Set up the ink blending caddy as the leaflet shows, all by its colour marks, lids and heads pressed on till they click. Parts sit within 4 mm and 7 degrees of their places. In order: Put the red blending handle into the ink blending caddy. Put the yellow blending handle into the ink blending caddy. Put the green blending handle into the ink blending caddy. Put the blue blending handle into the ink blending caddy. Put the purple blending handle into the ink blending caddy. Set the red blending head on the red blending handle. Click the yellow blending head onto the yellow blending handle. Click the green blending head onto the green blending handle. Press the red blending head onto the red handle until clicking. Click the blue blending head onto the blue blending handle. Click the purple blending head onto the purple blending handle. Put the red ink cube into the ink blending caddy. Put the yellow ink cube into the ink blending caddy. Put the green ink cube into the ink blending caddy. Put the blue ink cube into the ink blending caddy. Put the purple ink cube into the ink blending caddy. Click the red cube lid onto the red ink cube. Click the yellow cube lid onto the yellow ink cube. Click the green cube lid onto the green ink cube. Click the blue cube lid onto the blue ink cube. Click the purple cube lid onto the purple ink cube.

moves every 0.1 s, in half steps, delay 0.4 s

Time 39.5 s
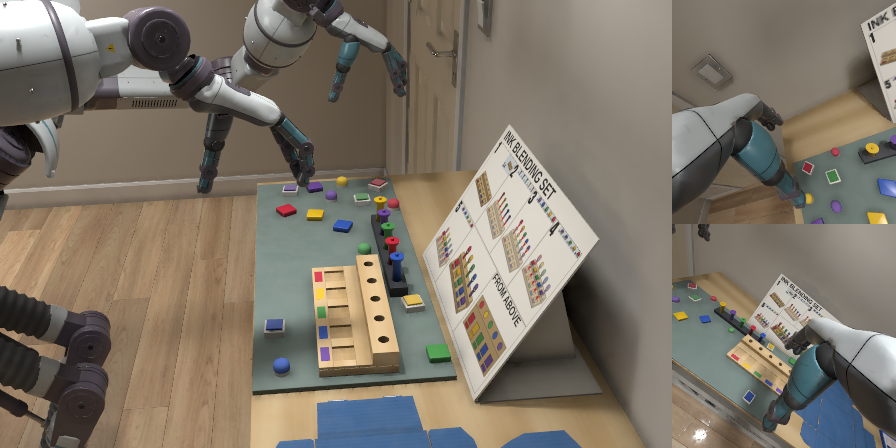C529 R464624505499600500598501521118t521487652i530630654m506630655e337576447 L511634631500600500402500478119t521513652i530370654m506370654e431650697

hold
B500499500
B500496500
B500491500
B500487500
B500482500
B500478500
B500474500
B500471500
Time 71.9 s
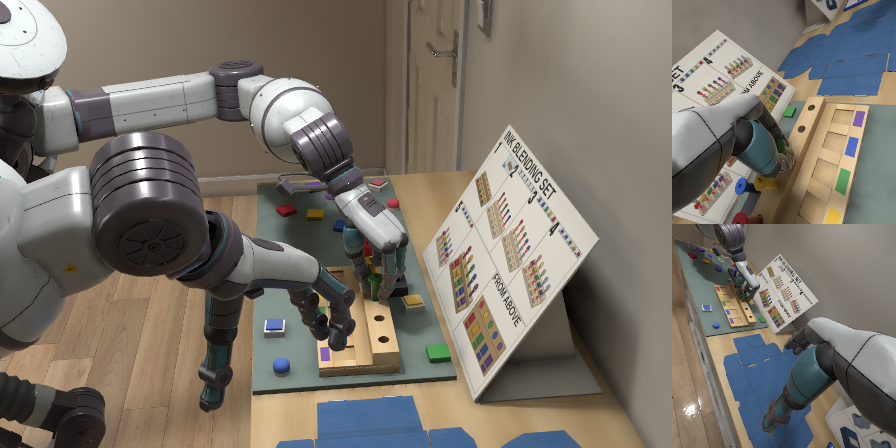C529 R479624397499600500574501567118t521486652i530630654m506630655e356601364 L510679512503600499421502561003t521460653i524428655m509445579e444633635

Lt500509500i499490500m500503504
Lt500510500i499487500m500501509
Lt500507500i499490500m500501506
Lm499499508
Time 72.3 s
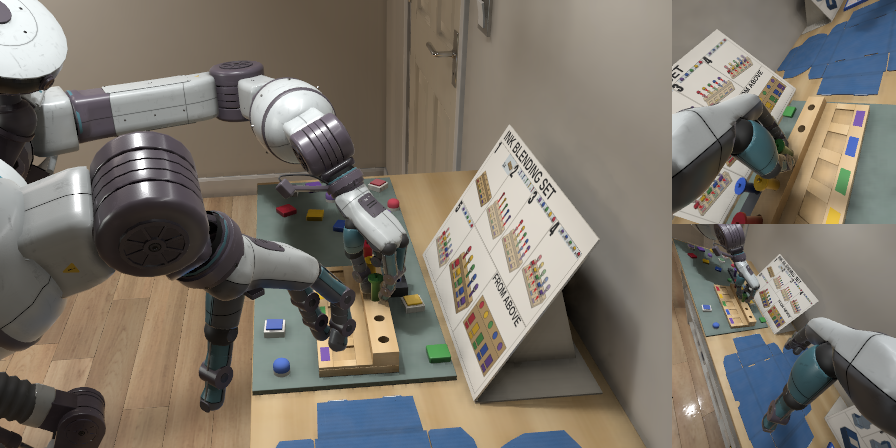C529 R479624397499600500574501567118t521486652i530630654m506630655e356601364 L510679512503600500421502561005t522462653i524426655m509445579e444633635

Lm499499506
hold
hold
L500494500m500500501
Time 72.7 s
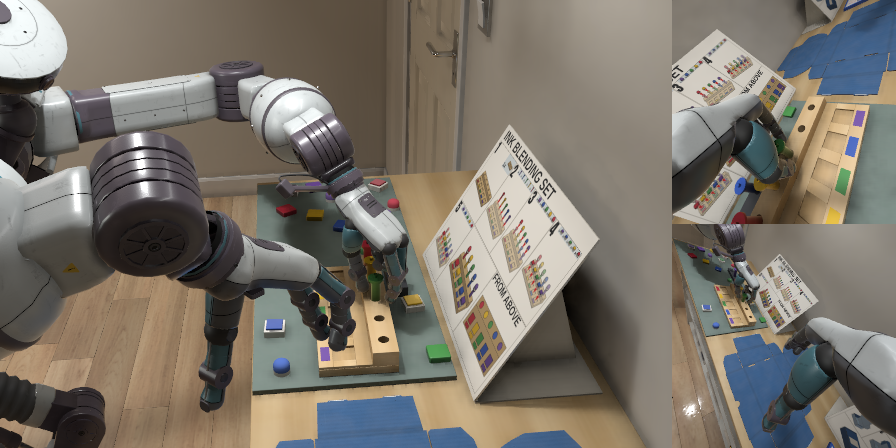C529 R479624397499600500574501567118t521486652i530630654m506630655e356601364 L510679512503600500421502561021t522472653i523413655m509447586e444633635

L500482500
L500464500
L500446500
L502436506498504501500e498466501
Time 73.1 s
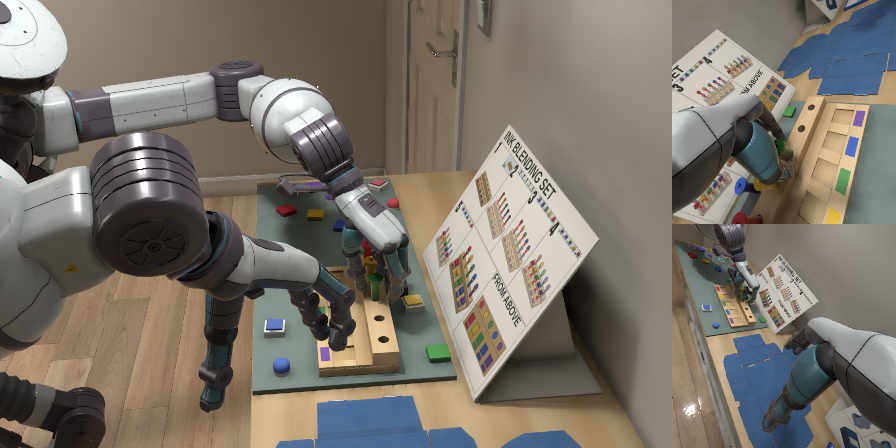C529 R479624397499600500574501567118t521486652i530630654m506630655e356601364 L510679512503600500421502561024t521473653i523411655m508446592e444633635

L508438519498510501500e493468511
L515454534500520500500
L520476546500530500500
L525492552500536500500
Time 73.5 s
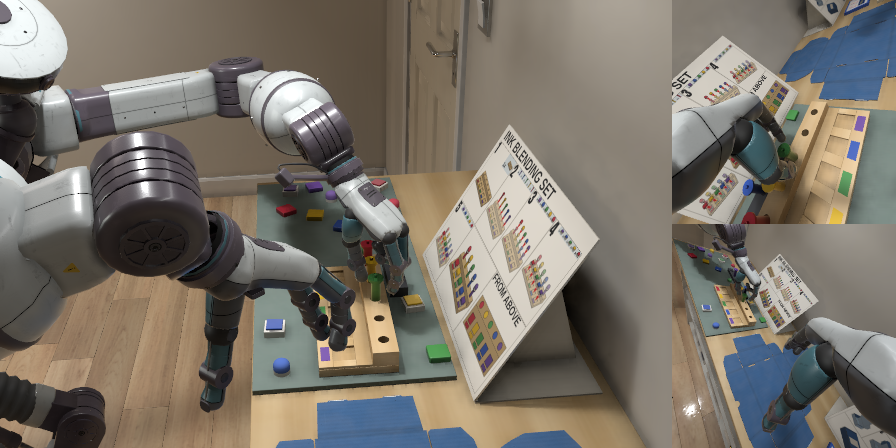C529 R479624397499600500574501567118t521486652i530630654m506630655e356601364 L510673513503600499421502561024t521473653i523411655m508446592e444630635

L526500553498538501500
L525506552498538501500
L525514552501536502500
L523520546501532502500e497526505
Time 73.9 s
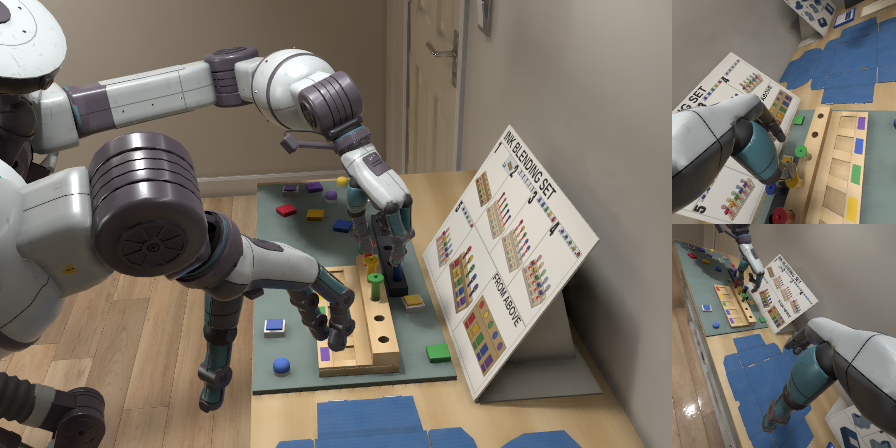C529 R479624397499600500574500567118t521486652i530630654m506630655e356601364 L513663518503600499429503571024t521473653i523411655m508446592e442626639

L517526536501526502500e497518505
L512528524500518500500
L507526515
L504520507
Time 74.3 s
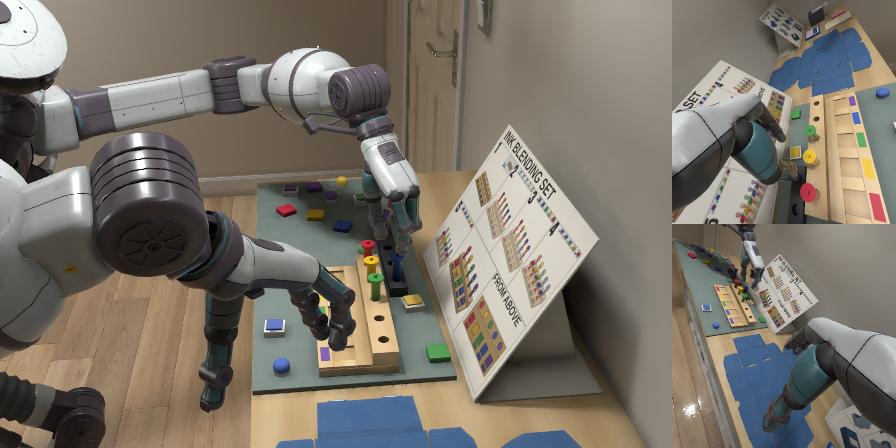C529 R479624397499600500574501567118t521486652i530630654m506630655e356601364 L518664529502600498450502587024t521473653i523411655m508446592e440633643

L501516502
L500510500
hold
L500502500
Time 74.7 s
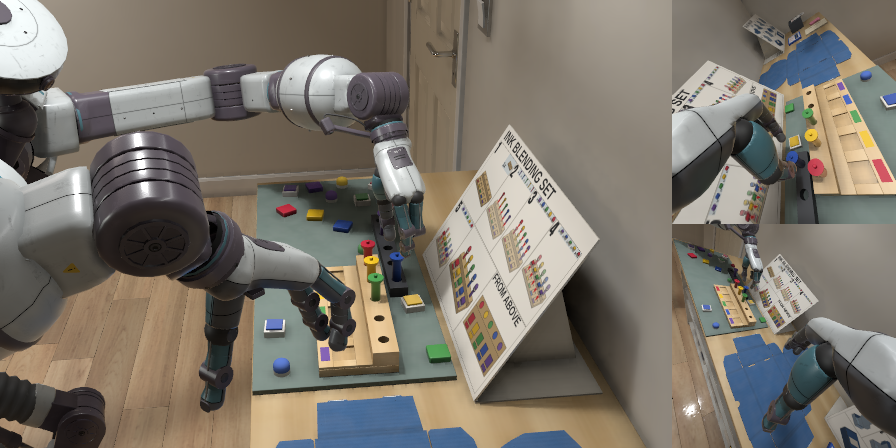C529 R479624397499600500574501567118t521486652i530630654m506630655e356601364 L520669534501600498462502593024t521473653i523411655m508446592e440637643

hold
hold
L500510500
L500522500
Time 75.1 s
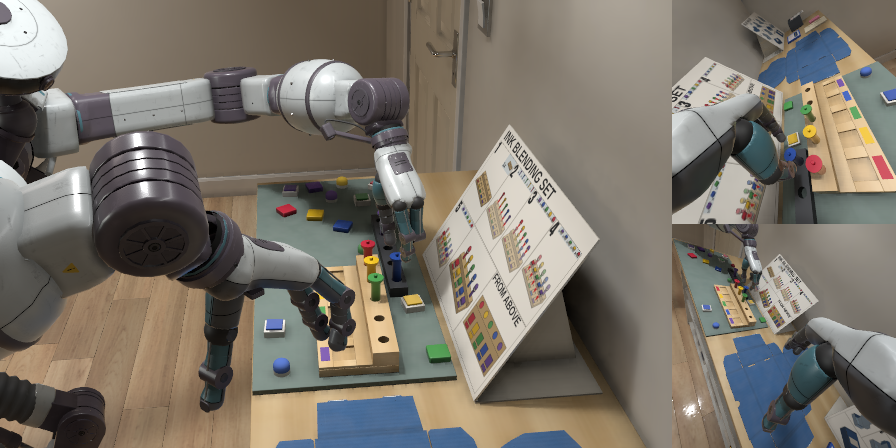C529 R479624397499600500574501567118t521486652i530630654m506630655e356601364 L521672535501600498462502592024t521473653i523411655m508446592e439638644

L500536500501500502500
L500540500t500498500i500502500
L500536500t500495500i500505500
L498528501t500495500i500505500
L500516500t500495500i500505500
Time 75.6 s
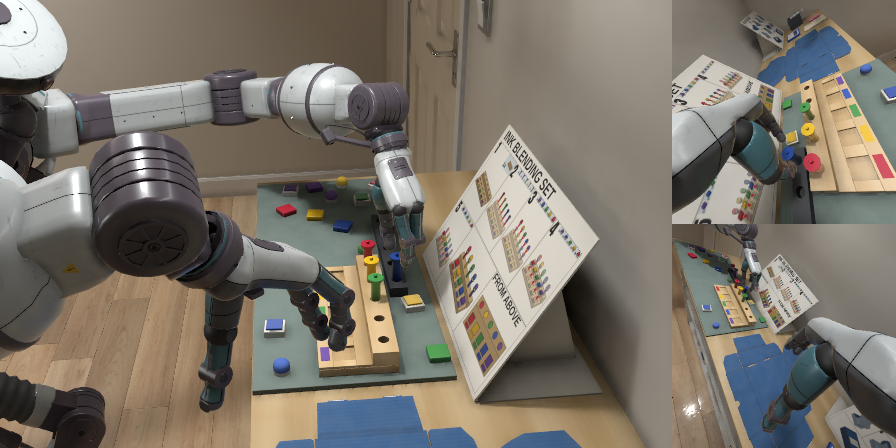C529 R479624397499600500574501567118t521486652i530630654m506630655e356601364 L521675534501600498462502592024t521473653i523411655m508446592e439639644

L500512500t500496500i501505500
Lt500496500i501505500
Lt500501500i500501500
Lt500496499i500504499m500500499
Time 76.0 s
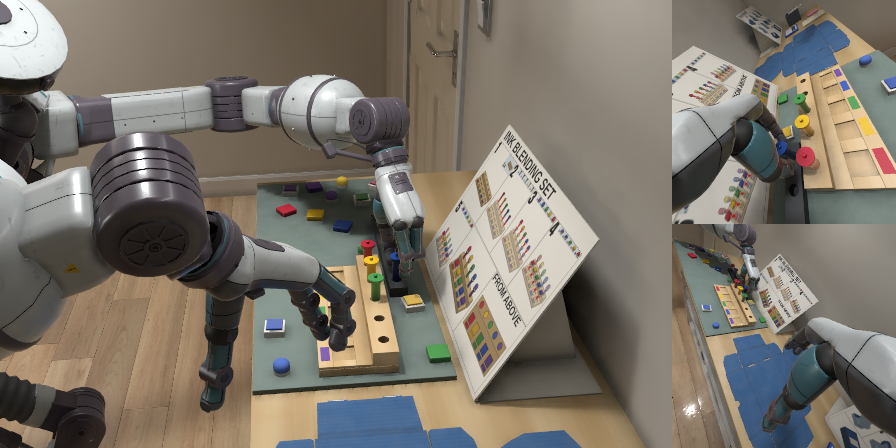C529 R479624397499600500574501567118t521486652i530630654m506630655e356601364 L520681535501600499462501592017t522468653i523416655m508446592e439643644

Lt500499500i500502500m500500501
Lt499496500i500504500m500500501
Li500503500
Lt500496500i501505500
Lt500496500i500504500
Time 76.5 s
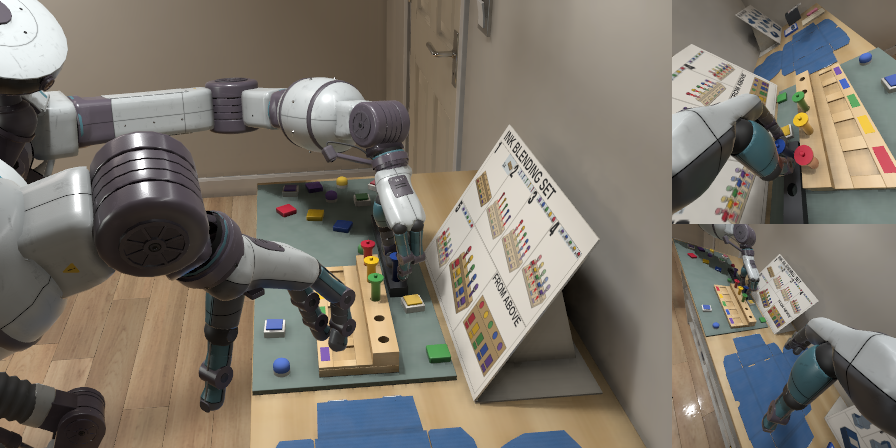C529 R479624397499600500574501567118t521486652i530630654m506630655e356601364 L521682535501600499462501592011t522465653i523421655m508446592e439644644

Lt500496500i500504500
Lt500498499i500502499m500500499
Lt501494498i501506498m500500497
Lt501490497i502510497m500501496
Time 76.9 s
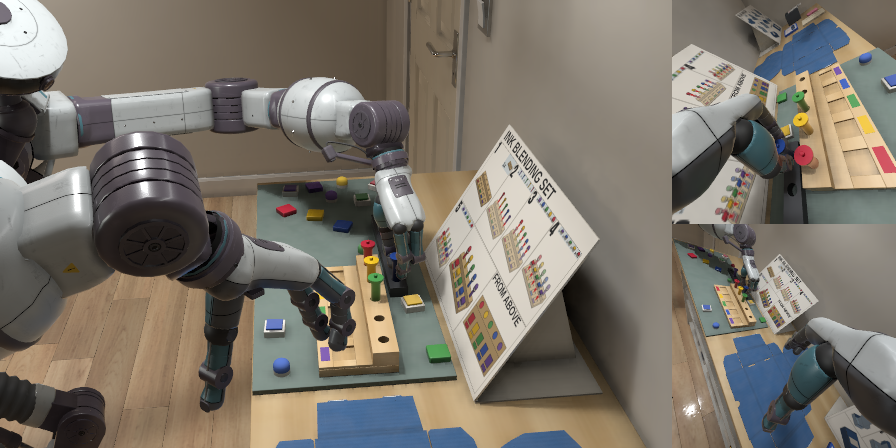C529 R479624397499600500574501567118t521486652i530630654m506630655e356601364 L521682535501600499462501592005t521461653i524425655m508446593e439644644

Lt501489497i502511497m500500496
L500496500m500500496
L500486500t501489497m500500496e498484504
L499466498m500500496
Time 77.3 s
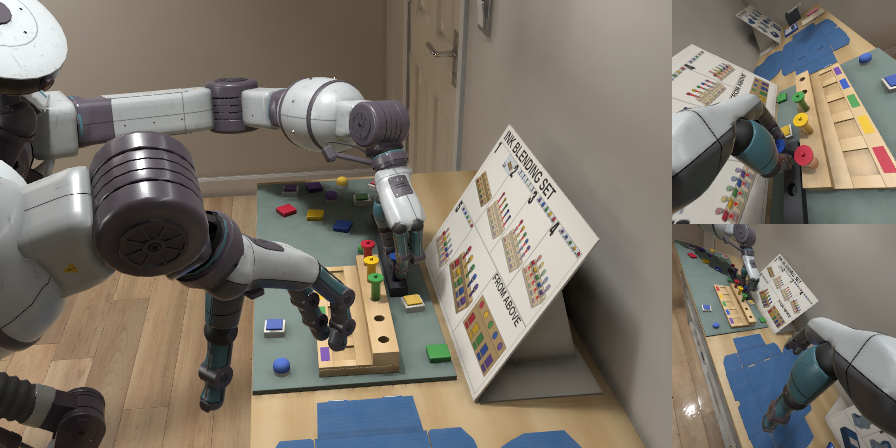C529 R479624397499600500574501567118t521486652i530630654m506630655e356601364 L520682535501600499462501592002t521460653i524427655m508446592e439644644

L499446498m500500496
L495424488500496500500
L493408472500490500500m500500496
L488402448500482500500e515434474
